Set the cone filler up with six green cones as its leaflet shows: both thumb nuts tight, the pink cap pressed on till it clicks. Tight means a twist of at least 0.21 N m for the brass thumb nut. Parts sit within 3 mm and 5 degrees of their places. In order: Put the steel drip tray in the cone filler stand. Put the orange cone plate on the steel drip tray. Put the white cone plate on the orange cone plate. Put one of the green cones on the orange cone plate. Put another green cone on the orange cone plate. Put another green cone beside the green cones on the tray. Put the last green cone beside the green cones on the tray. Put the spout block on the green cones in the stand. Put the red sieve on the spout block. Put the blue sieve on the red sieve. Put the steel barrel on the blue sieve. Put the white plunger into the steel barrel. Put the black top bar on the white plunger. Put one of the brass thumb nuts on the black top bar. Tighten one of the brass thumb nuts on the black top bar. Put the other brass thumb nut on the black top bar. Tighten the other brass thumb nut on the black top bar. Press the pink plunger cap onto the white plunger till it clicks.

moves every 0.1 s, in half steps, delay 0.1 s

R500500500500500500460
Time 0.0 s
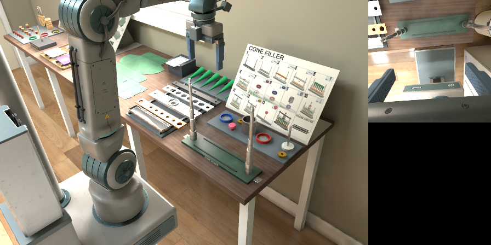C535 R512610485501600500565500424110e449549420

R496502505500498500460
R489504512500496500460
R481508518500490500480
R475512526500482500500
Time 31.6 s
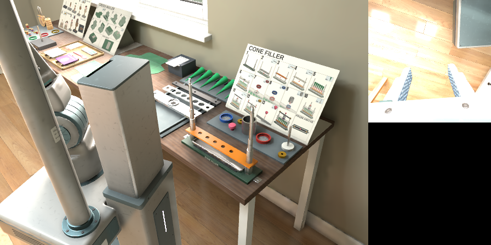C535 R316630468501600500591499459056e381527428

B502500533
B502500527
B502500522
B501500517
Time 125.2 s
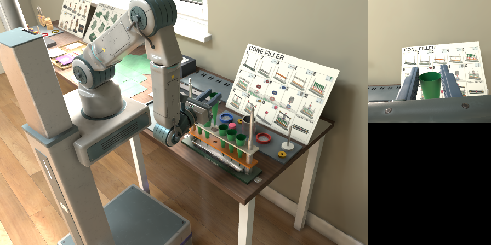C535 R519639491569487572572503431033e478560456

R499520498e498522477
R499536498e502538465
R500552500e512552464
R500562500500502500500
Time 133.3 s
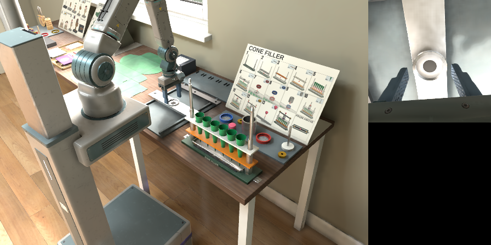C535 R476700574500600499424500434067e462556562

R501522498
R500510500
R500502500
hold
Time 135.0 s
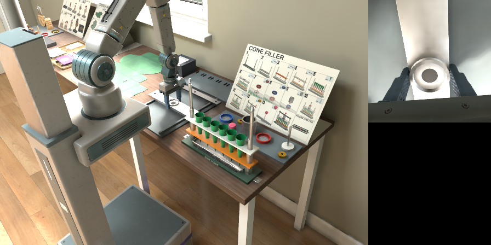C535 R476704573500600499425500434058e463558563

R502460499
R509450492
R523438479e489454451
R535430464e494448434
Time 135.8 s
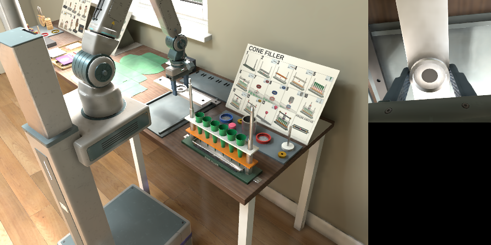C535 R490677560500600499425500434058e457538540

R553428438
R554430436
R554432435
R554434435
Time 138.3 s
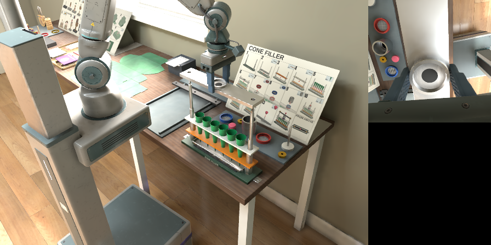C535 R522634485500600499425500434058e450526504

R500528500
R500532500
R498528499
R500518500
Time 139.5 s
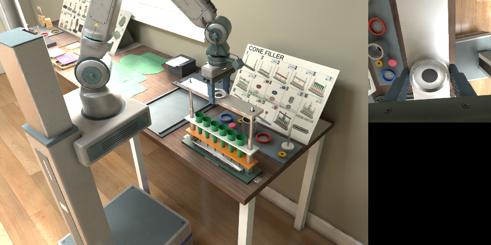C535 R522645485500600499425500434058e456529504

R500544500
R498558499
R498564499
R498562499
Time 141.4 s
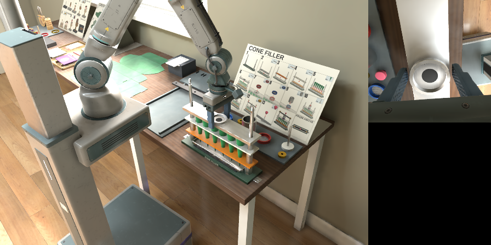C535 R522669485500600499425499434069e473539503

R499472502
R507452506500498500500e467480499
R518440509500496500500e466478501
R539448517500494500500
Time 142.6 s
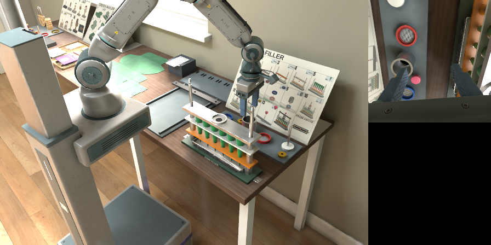C535 R554670499500600499435499424069e490554510

R557584519501492498500
R546584513500494500500
R535576510500496500500
R522556504501498498500
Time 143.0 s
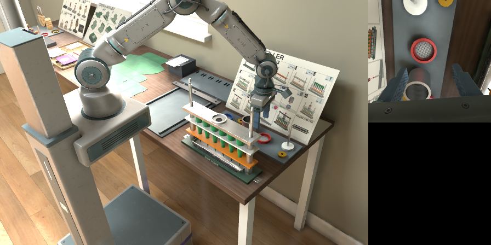C535 R565688503499600499439499420069e501571511

R510536501
R502516499
R500506500
hold
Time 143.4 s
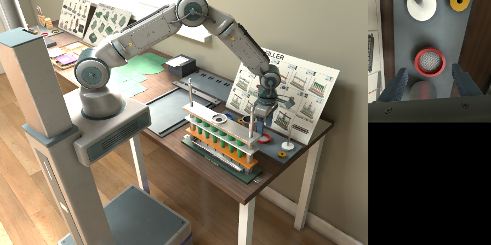C535 R567695503500600499440499420069e503575511

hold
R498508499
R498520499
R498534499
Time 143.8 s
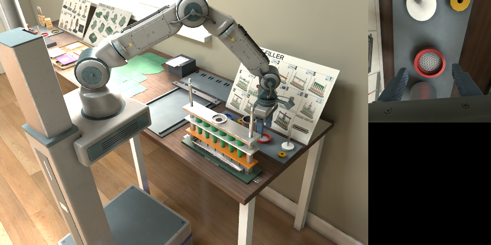C535 R567697503500600499440500420069e503576511

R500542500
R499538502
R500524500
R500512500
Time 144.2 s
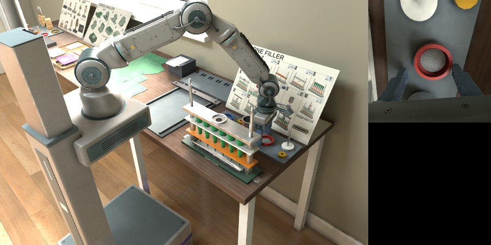C535 R567705503500600499440499420069e506582510

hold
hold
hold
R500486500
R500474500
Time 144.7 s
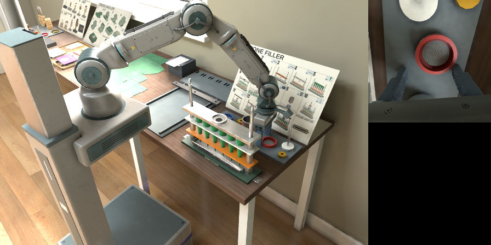C535 R567705503500600499440500420069e506581510

R500468500500498500500
R503466497500496500500
R508466488500490500500
R512468479500482500500
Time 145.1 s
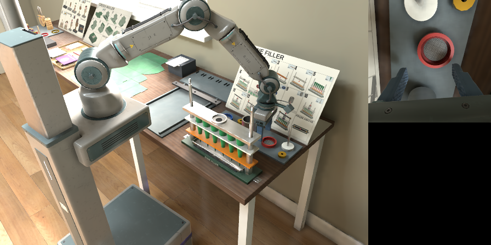C535 R568698503500600499442500419069e504577509

R513480477500480500500
R512490479500484500500
R509500484500490500500
R507506490500494500500
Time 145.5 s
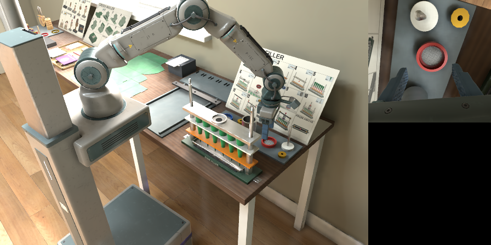C535 R570694498500600499453500412069e504577506

R504506495
hold
R500500500
hold
R500502500
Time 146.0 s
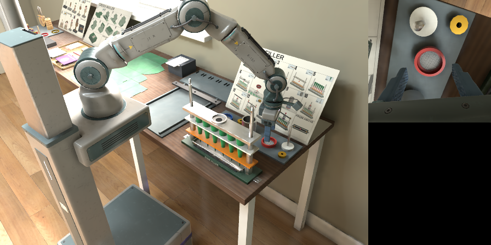C535 R571695497500600500454500411069e504578505

R500510500
R500518500
R502532501
R502542501
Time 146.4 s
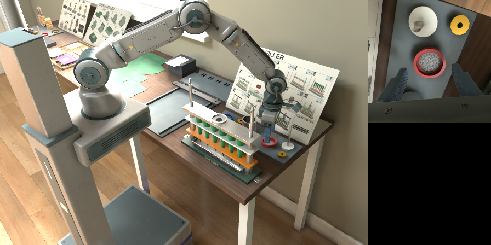C535 R571698497500600499454500411069e506581505

R500538500
R499524498
R500510500
R500502500
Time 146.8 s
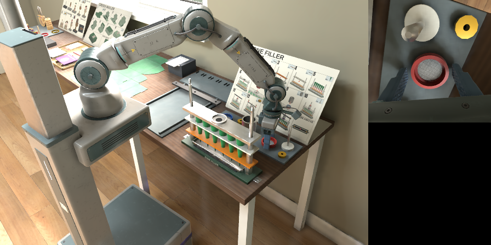C535 R571705497500600500454500411069e507585505

R500500500
hold
R500500500500500500460
R500500500500500500460
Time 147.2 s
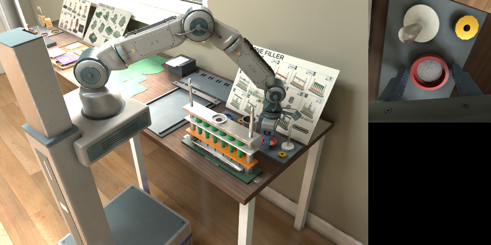C535 R571705497500600500454500411057e507585505

R500500500500500500460
R500500500500500500490
R500500500500500500490
R500500500500500500490
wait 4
R500488500
R500474500
R499464496
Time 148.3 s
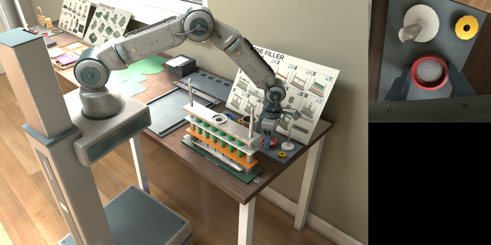C535 R572704497500600500454500411057e506583505

R495460490498500499500
R489442480499500498500
R483420472499500498500
R474408467499500498500
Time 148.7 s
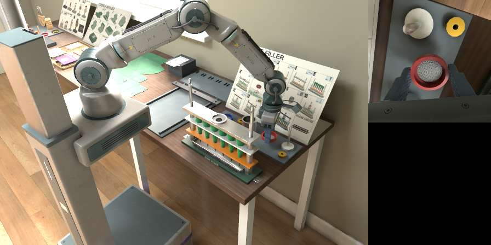C535 R570693494502600499454500411057e502572503

R467406470499500498500
R458408473499500498500
R449410475499500498500
R442416479499500498500
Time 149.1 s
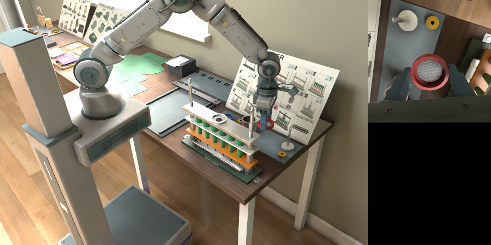C535 R562672487504600498454500411057e490554501

R432422484498500499500
R422430488498500499500
R417440493499500498500
R409452499499500498500
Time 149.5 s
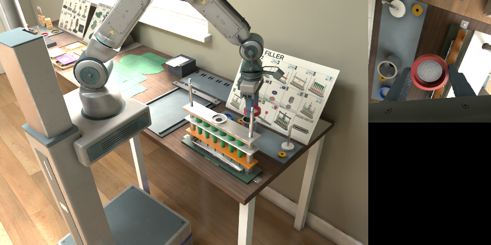C535 R546656484507600497454500411057e473539501

R405464504497500497500
R413486506
R427506508498500499500
R455520506
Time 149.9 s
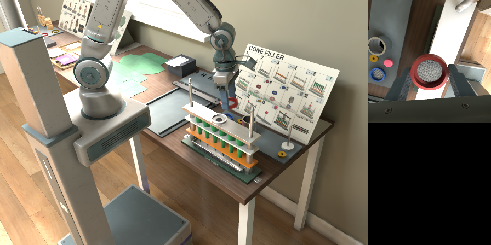C535 R527650484509599495454500411057e458530503

R476522503500500500500
R491514502
hold
R500500500
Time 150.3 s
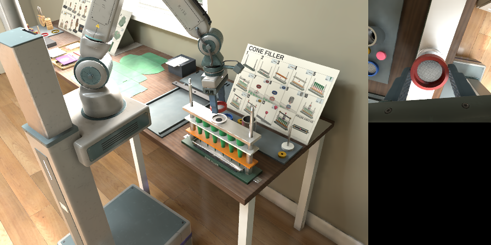C535 R522653485509599495454500411057e457530503

hold
R500502500
R500514500
R500528500
R501534498
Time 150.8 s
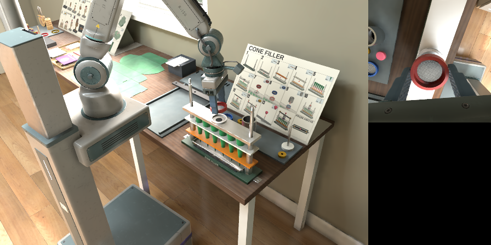C535 R522656485509599495454500411057e460531503

R500532500
R500522500501502498500
R498514499
R498508501501500502500
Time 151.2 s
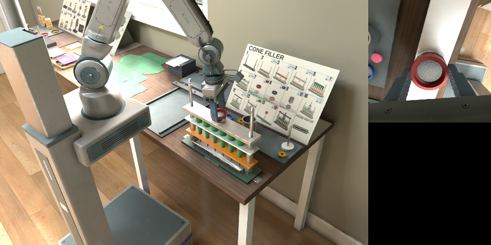C535 R522662485510599495454500411057e464533502

R498506501502500507500
R500508500505500512500e517512484
R502508499508500515500
R502506499505500510500
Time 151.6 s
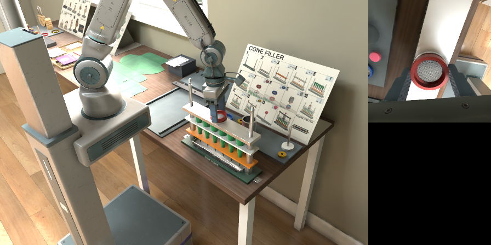C535 R522663485503600498454499411057e467535499

hold
R499502502
hold
R500502500500500500515
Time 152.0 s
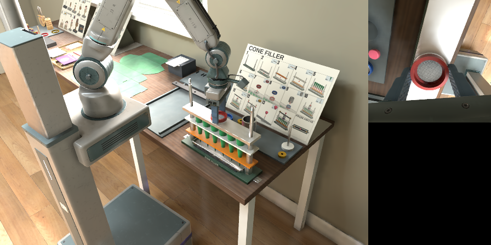C535 R522664485501600499454500411057e467535499

R500502500500500500512
hold
hold
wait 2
R500490500
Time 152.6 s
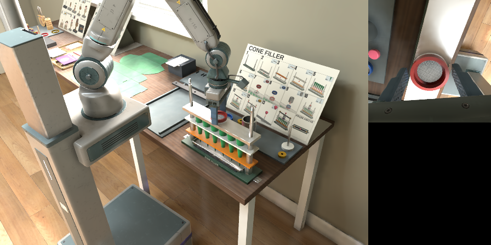C535 R522664485501600499454500411069e468535499

R499478502
R503470511500498500500
R507466525500496500500
R513466548500492500500
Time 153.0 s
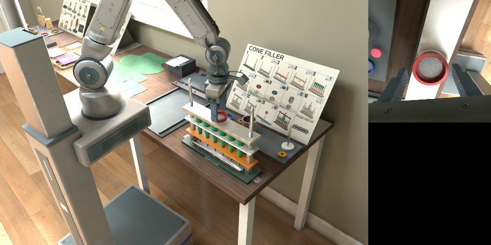C535 R523659487501600499455500411069e464533501

R517472570500490500500
R523490586500490500500
R523512594499490502500
R521532592500490500500
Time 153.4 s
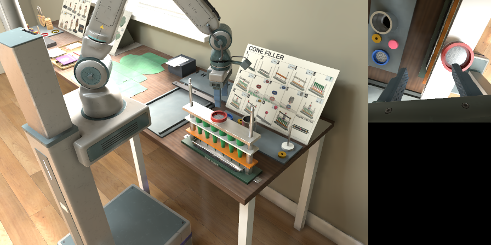C535 R527655503500600499461499408069e464533508

R519544587500492500500
R516552580500494500500
R518558574501494498500
R517566570
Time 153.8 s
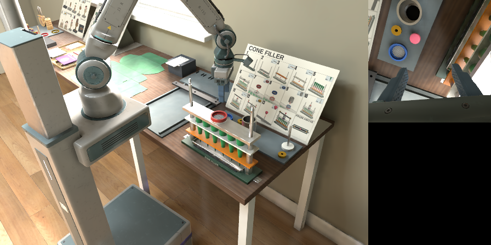C535 R531665521500600499467499406069e473540517

R514570567502498501500
R511576562
R511578555
R509574546
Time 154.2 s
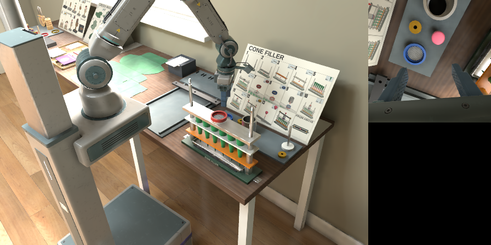C535 R534681536500600499468499405069e484552526

R507568533
R503550520
R502530509
R499514504
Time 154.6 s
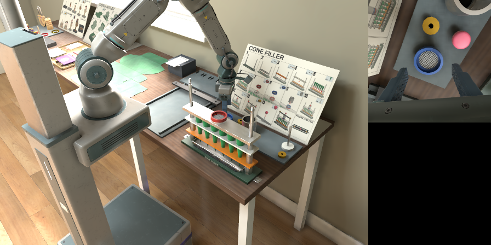C535 R535694542500600499468499405069e489560531

hold
hold
hold
R498508499
R498520499
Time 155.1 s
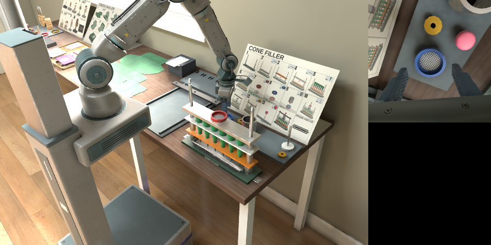C535 R535695542500600500468500405069e490561531

R498534499
R500542500
R500536500
R498524499
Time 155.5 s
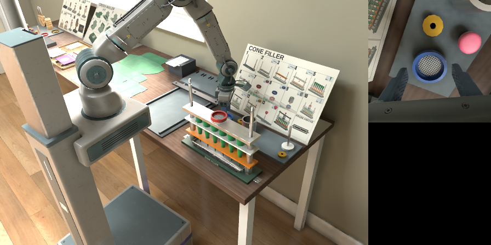C535 R535703542500600499468499405069e493567532

R498512499
hold
hold
hold
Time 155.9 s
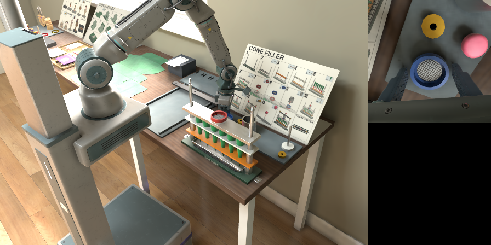C535 R535705542500600500468500405069e494568532

R500500500500500500460
R500500500500500500460
R500500500500500500460
R500500500500500500490
R500500500500500500490
R500500500500500500490
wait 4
R500488500
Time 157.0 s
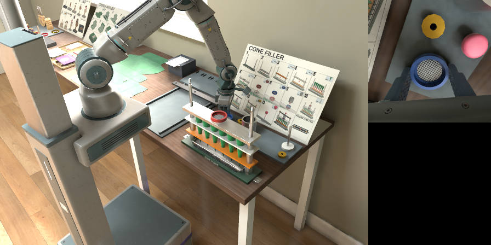C535 R535705542500600500468500405056e494568532

R501474498
R498454493
R496438484
R496424472
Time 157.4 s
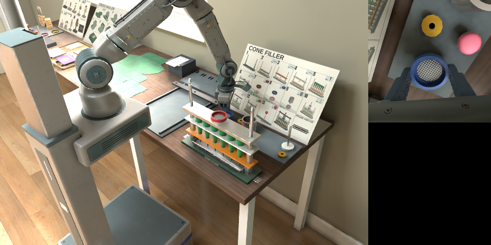C535 R535698541500600500468500405056e490561530

R494418457498500499500
R492418448499500498500
R491420443
R489424437499500498500
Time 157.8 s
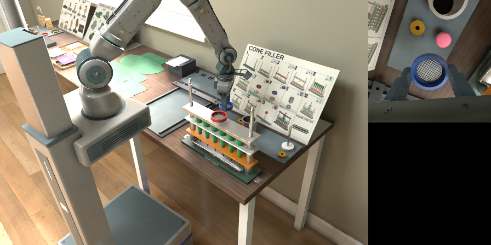C535 R533680532502600499468500405056e480547522

R488428432499500498500
R487432430499500498500
R486434427499500498500
R486438425497500495500
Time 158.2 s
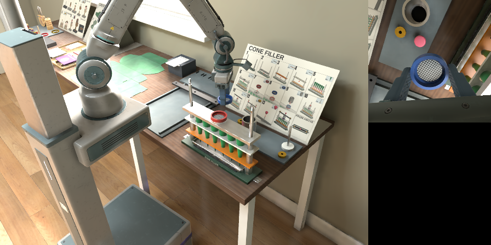C535 R531665517504600499468500405056e469537513

R483442422497500495500
R482448420497500495500
R480456417497500495500
R477470421
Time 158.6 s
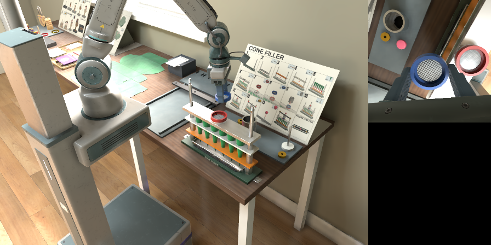C535 R527652499508600497468500405056e458530505

R476484431499500498500
R482502453
R488510476
R496510491
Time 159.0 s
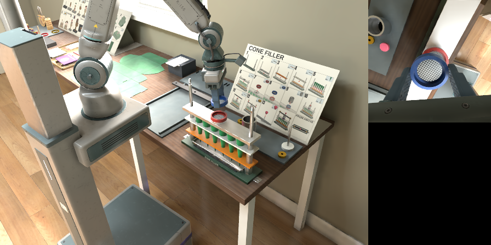C535 R522650486510599496468500405056e455528501

hold
hold
hold
R500512500501500498500
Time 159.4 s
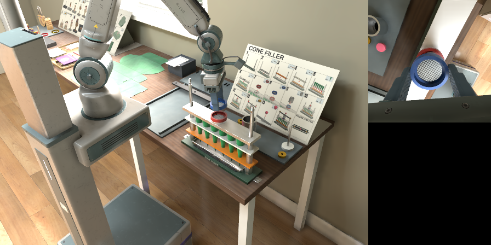C535 R522651486510599496468500405056e455529501

R501526498e517508490
R501534498e524510490
R500532500e523512494
R499522502
